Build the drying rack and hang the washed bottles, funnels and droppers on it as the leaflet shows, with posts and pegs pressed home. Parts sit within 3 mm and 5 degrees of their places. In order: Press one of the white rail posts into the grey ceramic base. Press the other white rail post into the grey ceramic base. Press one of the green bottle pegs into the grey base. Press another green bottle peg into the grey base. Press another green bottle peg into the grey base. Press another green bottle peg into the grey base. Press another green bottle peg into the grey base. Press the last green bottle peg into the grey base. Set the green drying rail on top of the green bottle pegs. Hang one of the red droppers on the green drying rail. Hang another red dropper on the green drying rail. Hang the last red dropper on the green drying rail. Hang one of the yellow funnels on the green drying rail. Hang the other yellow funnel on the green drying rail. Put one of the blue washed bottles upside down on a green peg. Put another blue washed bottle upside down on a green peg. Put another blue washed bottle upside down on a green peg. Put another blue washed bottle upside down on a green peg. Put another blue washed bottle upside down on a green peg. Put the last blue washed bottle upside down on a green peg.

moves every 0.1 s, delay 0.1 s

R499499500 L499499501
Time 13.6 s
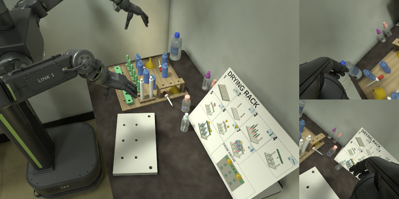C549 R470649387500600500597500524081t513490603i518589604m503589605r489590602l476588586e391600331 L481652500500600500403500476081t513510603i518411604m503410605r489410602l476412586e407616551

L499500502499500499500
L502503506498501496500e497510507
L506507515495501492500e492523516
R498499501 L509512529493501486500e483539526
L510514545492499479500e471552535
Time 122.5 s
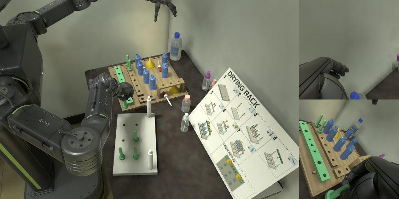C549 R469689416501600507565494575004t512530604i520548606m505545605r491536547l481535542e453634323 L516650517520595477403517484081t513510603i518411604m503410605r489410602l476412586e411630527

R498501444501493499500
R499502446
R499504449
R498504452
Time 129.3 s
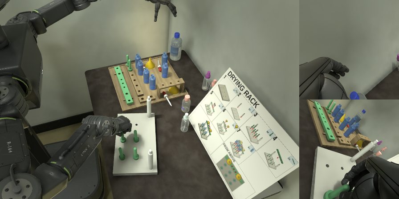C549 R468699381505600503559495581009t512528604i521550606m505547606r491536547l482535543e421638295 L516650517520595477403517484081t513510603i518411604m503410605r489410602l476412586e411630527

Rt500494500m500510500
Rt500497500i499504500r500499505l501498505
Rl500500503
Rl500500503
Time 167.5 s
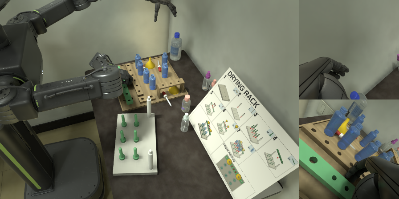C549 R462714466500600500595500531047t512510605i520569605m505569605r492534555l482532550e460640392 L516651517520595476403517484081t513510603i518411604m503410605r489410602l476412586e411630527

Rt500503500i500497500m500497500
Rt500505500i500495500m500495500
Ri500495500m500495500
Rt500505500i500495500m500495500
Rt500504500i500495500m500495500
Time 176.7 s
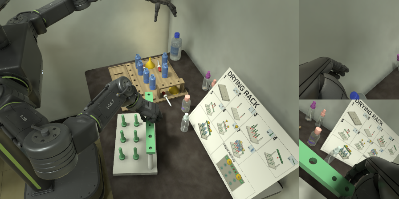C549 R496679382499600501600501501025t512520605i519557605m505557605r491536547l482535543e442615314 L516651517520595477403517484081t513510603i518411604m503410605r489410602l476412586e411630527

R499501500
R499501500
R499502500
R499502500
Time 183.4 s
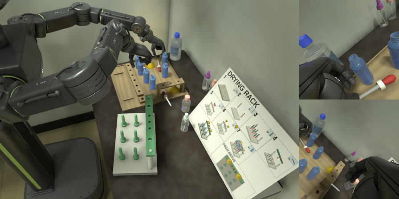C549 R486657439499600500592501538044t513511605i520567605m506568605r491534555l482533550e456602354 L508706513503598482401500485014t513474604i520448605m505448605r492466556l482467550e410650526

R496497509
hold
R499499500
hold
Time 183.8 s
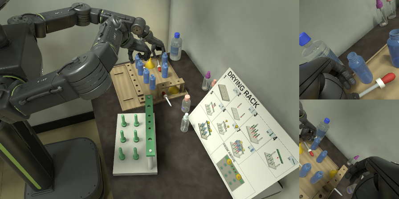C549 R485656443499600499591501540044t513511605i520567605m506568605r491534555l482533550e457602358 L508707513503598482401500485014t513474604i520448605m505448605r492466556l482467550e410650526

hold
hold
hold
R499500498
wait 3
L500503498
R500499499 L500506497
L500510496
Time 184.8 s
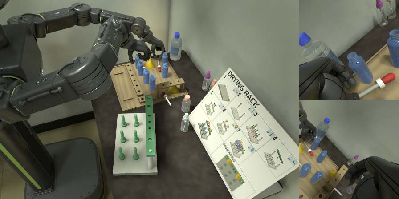C549 R485657443499600500591501540044t513511605i520567605m506568605r491534555l482533550e457602358 L508707513503598482401500485014t513474604i520448605m505448605r492466556l482467550e410650526

L500511496
L499512496
L499513496
L499512496
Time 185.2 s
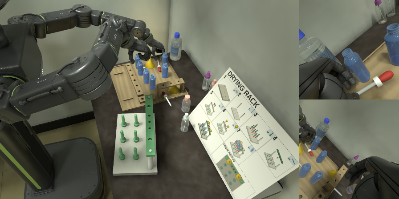C549 R485657443499600500591501540044t513511605i520567605m506568605r491534555l482533550e457602358 L508711512503598482401500485014t513474604i520448605m505448605r492466556l482467550e411652525

L499509497
L499505498
hold
hold
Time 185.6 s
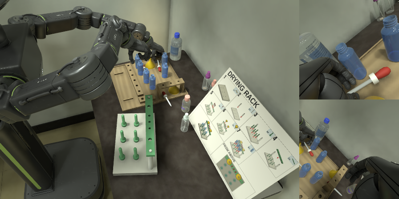C549 R485657443499600500591501540044t513511605i520567605m506568605r491534555l482533550e457602358 L508715512503598482401500485014t513474604i520448605m505448605r492466556l482467550e411654524

hold
hold
hold
hold
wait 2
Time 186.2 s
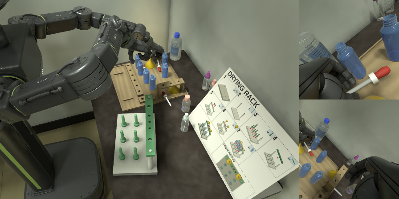C549 R485657443499600500591501540044t513511605i520567605m506568605r491534555l482533550e457602358 L508715512503598482401500485014t513474604i520448605m505448605r492466556l482467550e411654524

hold
hold
hold
hold
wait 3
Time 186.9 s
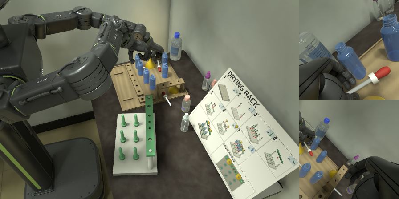C549 R485657443499600500591501540044t513511605i520567605m506568605r491534555l482533550e457602358 L508715512503598482401500485014t513474604i520448605m505448605r492466556l482467550e411654524

hold
hold
hold
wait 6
Lt500496500i500504500m500504500
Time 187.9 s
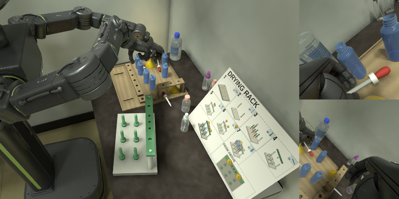C549 R485657443499600500591501540044t513511605i520567605m506568605r491534555l482533550e457602358 L508715512503598482401500485014t513474604i520448605m505448605r492466556l482467550e411654524

Lt500495500m500505500
Lt500495500i500505500m500505500
Lt500495500i500505500m500505500
Lt499500500i500505500m500505500
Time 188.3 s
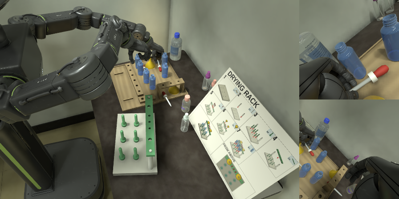C549 R485657443499600500591501540044t513511605i520567605m506568605r491534555l482533550e457602358 L508715512503598482401500485005t513470605i520452605m505452605r492466556l482467550e411654524

Lt500498499i499501499m500501499
Lt501492497i499501499m499502498r500500499l500500499
Lt501489497i499501499r500500497l501500498
Lt501491497i499503499m500503498
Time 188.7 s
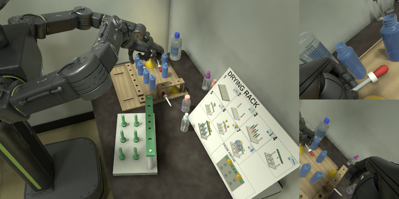C549 R485657443499600500591501540044t513511605i520567605m506568605r491534555l482533550e457602358 L508715512503598482401500485004t513469604i520453605m505453605r492466555l482467550e411654524

Lt500493498m500504498r500500497l501500498
Ll500500498
Lr500500498l500500498
hold
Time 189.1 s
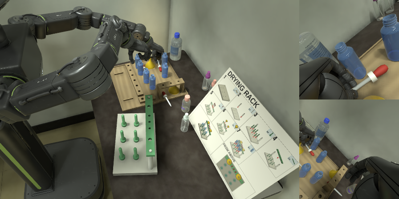C549 R485657443499600500591501540044t513511605i520567605m506568605r491534555l482533550e457602358 L508715512503598482401500485003t513468604i519453605m505453605r492466552l482467547e411654524

Lr500500498l500500498
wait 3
Lr500499499l500499499
hold
hold
L498496499
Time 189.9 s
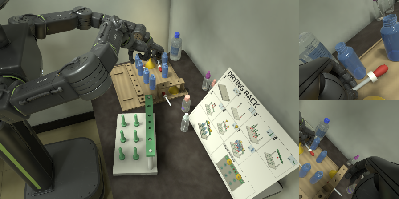C549 R485657443499600500591501540044t513511605i520567605m506568605r491534555l482533550e457602358 L508715512503598482401500485003t513468604i519453605m505453605r492466549l482466544e411654524

L498492498r499499499l500499500
L498488498
L498485499
L498481499
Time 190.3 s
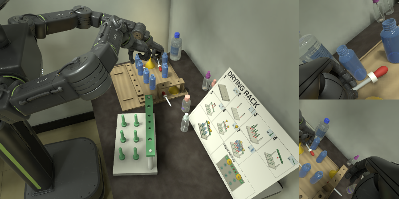C549 R485657443499600500591501540044t513511605i520567605m506568605r491534555l482533550e457602358 L508713511503598482401500485003t513468604i519453605m505453605r491465548l482465544e411653524

L498476499
L498470498e499485505
L498463498e499482505
L497457498e498480506
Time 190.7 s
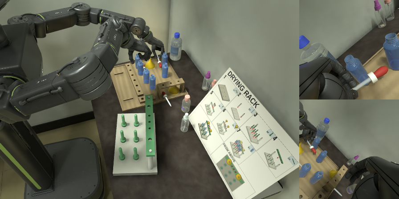C549 R485657443499600500591501540044t513511605i520567605m506568605r491534555l482533550e457602358 L508705511503598482401500485003t513468604i519453605m505453605r491465548l482465544e410650526

L496453496499500500500e496481506
L493458493496499499500e494485507
L492465488492498497500
L490476481487497494500
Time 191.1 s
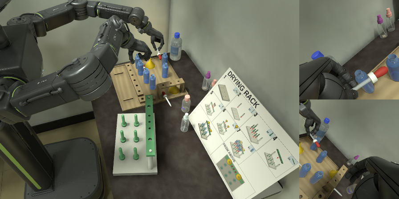C549 R485657443499600500591501540044t513511605i520567605m506568605r491534555l482533550e457602358 L506690510504598480401501484003t513468604i519453605m505453605r491465548l482465544e408644529

L488485475483496492500
L487490471481495491500
L487491469479495491500
L487492468479494491500
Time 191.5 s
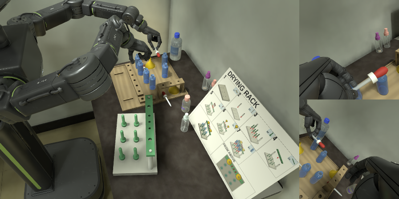C549 R485657443499600500591501540044t513511605i520567605m506568605r491534555l482533550e457602358 L503685501514592463403506478003t513468604i519453605m505453605r491465548l482465544e402644533

L487492468479494491500
L486492467479495491500
L486493466479495491500
L486494466479495491500
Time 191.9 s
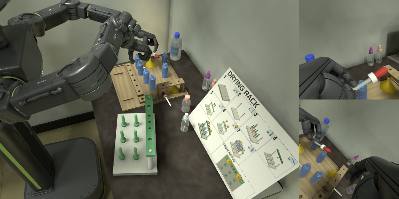C549 R485657443499600500591501540044t513511605i520567605m506568605r491534555l482533550e457602358 L499682490526578443405510470003t513468604i519453605m505453605r491465548l482465544e396647535

L486494465479495490500
L485494465479495490500
L485495466479495490500
L486498466479495491500t499494498i500503499
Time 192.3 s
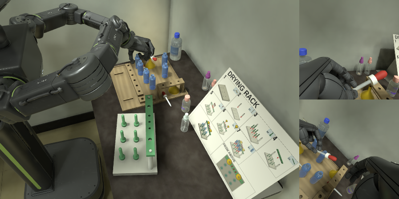C549 R485657443499600500591501540044t513511605i520567605m506568605r491534555l482533550e457602358 L495679479538559429409512461002t513468604i519454605m505453605r491465548l482465544e391655536

L487502466479495491500
L488505466479494490500e488557476
L488507467479494490500e485562468
L487508467479494490500
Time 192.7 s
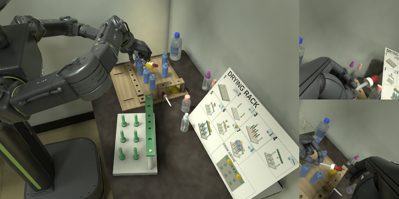C549 R485657443499600500591501540044t513511605i520567605m506568605r491534555l482533550e457602358 L491679467548536420412511453000t513467604i519456604m505453605r491465548l482465544e387670531

L487510468478494490500
L487511468478494490500
L488512469479493491500
L488511470480493491500
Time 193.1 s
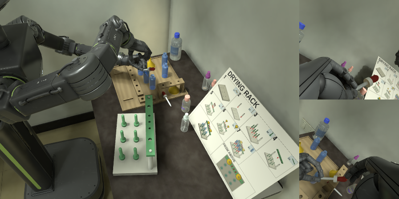C549 R485657443499600500591501540044t513511605i520567605m506568605r491534555l482533550e457602358 L488681456555510417416508446000t513467604i519456604m505453605r491465548l482465544e380692517

L489510471482494492500
L490508474484495493500
L492506478487495494500
L494505484490496496500t499498499i500499500m500503499r500500501
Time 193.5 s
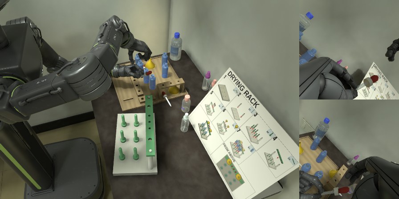C549 R485657443499600500591501540044t513511605i520567605m506568605r491534555l482533550e457602358 L484684447560489421421504439000t513467604i519456604m505453605r491465548l482465544e372707494

L496504489493498497500m500502499l500501501
L498502494496499498500r500500502
Ll501501501
L499500499l501500501
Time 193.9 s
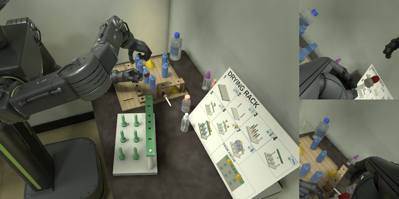C549 R485657443499600500591501540044t513511605i520567605m506568605r491534555l482533550e457602358 L483685444562480424423502437000t513467604i519455604m505453605r491465550l482466545e368711481

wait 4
L499500500
hold
hold
R500500498501501501500
R502500497501502502500
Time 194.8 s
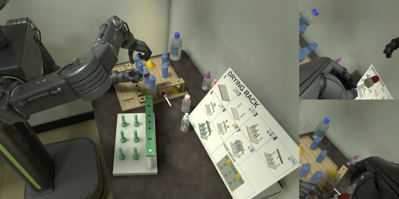C549 R485657443499600500591501540044t513511605i520567605m506568605r491534555l482533550e457602358 L483685444562480424423501437000t513467604i519455604m505453605r491465550l482466546e368711480

R505502496502504505500
R507503494502506507500
R511504493502509510500
R513505491503510513500
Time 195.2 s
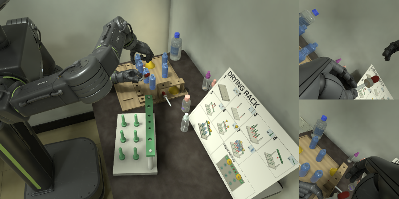C549 R487657441493600502593506536044t513511605i520567605m506568605r491534555l482533550e457603357 L483685444562480424423501437000t513467604i519455604m505453605r491465550l482466546e368711480

R515505490504512515500
R517506488504513516500l501500500
R518506488504514517500
R518506488504513517500e504511500
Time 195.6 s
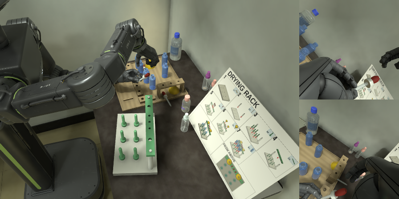C549 R492659438476597508595521523044t513511605i520567605m506568605r491534555l482533550e459607356 L483685444562480424423501437000t513467604i519455604m505453605r491465550l482466546e368711480

R518506488504513517500e503507502
R517506488504513516500e502504503
R515506489504513515500e502505504
R512507491503512514500e502504505
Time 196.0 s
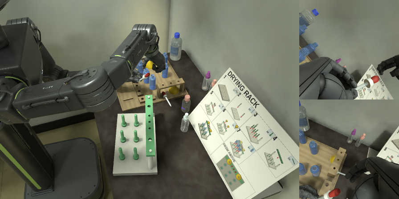C549 R498662434459590517591539510044t513511605i520567605m506568605r491534555l482533550e460610356 L483685444562480424423501437000t513467604i519455604m505453605r491465550l482466546e368711480

R506508495503510512500e502502506
R501509499502509511500e502503506
R496510501502508510500e502505504
R494510502502507509500
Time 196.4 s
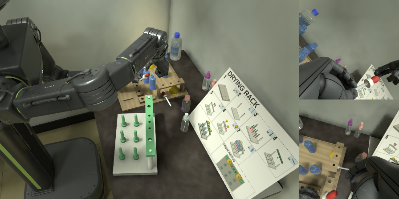C549 R500664433449582526585552501044t513511605i520567605m506568605r491534555l482533550e461611357 L483685444562480424423501437000t513467604i519455604m505453605r491465550l482466546e368711480

R495508502502506507500
R496505502501504505500
hold
R498501500500501501500
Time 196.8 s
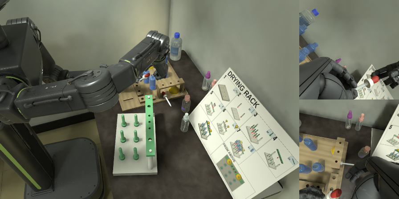C549 R499667434445577531581559497044t513511605i520567605m506568605r491534555l482533550e461613358 L483685444562480424423501437000t513467604i519455604m505453605r491465550l482466546e368711480

R498500500
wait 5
R498499501
Lt498498499m500503499
hold
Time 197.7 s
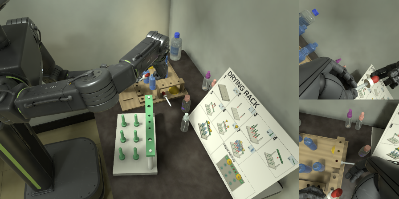C549 R498667434444577531580560496044t513511605i520567605m506568605r491534555l482533550e461613358 L483685444562480424423501437000t513467604i519455604m505453605r491465550l482466546e368711480

R499499500
hold
hold
R496502501t500505500i500495500m500495500
R493506502501501499500
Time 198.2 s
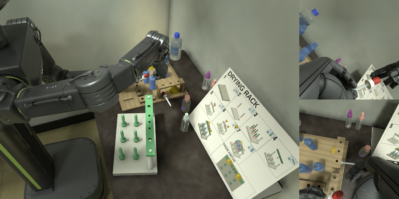C549 R498667434444577531580560496044t513511605i520567605m506568605r491534555l482533550e461613358 L483685444562480424423501437001t512468604i519455604m505454605r491465550l482466546e368711480

R489511503t500505500i500495500m500495500
R486513503502502498500t500502500i500499500m500499500
R487513503t500507499i500497500m500497500r500500499l500500499
R489510502t500501500i500499500m499500500r500500501l500499500
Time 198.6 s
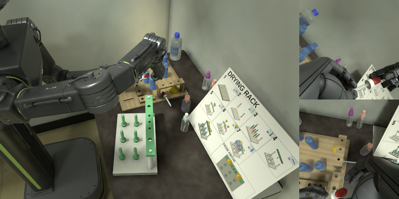C549 R495670435446577532581559496033t513516605i520562605m506562605r491534555l482533550e461614356 L483685444562480424423501437001t512468604i519455604m505454605r491465550l482466546e368711480

R493506501501501499500t500505499i500497499m500497499r500500499
Rt500499500i501500500m500499500r500500501l500500501
Ri500501500
R499499500m500501501
